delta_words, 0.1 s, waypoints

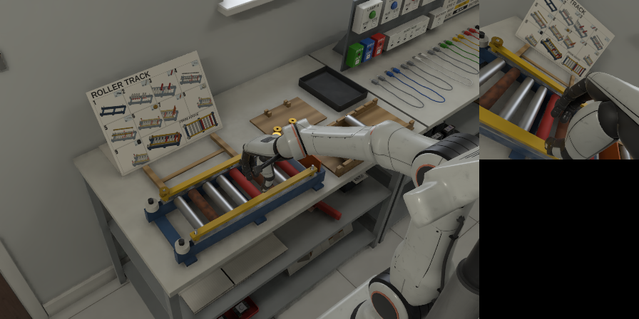R 55 967 905, 0 100 2, -54 -2 84, 38, tips 21 37 177, 34 96 178, 9 96 178, -14 57 93, -30 56 85. Base. Camera 1106, 0 70 72, 100 0 0

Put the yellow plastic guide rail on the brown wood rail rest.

R left 1 down 8 near 34 tipnear 1 ccw 3 open 1t500500500i500500500r500500500l500500499 B501500500
